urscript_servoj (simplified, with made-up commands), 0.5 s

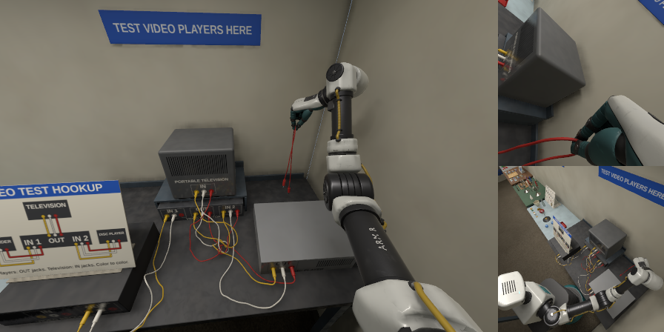R joints 74 35 72 52 -103 -44, 603 -438 455, 32 -7 -94, 71 67 20, 0, tips 15 44 125, 17 50 125, 7 45 63, -10 43 56, -22 42 51. Torso joints 367. Base. Head -21 32. Camera 88 -38 688, 77 -31 -56, -37 -93 1
servoj([1.2963, 0.6152, 1.2569, 0.9159, -1.8047, -0.7745])
rq_move(255)
set_thumb([0.015, 0.044, 0.125])
set_index([0.017, 0.050, 0.125])
set_middle([0.007, 0.045, 0.063])
set_ring([-0.010, 0.043, 0.056])
set_little([-0.022, 0.042, 0.051])
set_torso([0.367])
set_base([0.000, 0.000, 0.0000])
set_head([-0.3738, 0.5646])

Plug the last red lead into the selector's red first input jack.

servoj([1.3922, 0.6323, 1.3359, 0.9365, -1.8087, -0.7321])
set_thumb([0.017, 0.064, 0.117])
set_index([0.021, 0.032, 0.117])
set_ring([-0.011, 0.044, 0.056])
set_little([-0.021, 0.042, 0.051])
set_base([0.000, 0.000, -0.0002])
